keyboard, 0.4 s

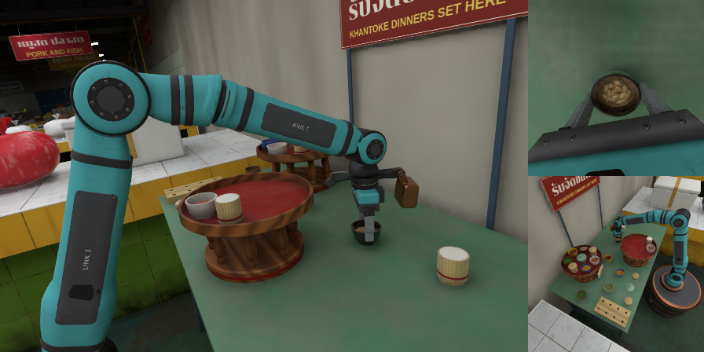R 215 427 745, 0 100 -1, 10 1 99, 77. Base. Camera 465, -4 31 95, 99 13 0

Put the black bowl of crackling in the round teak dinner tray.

> r11 x10
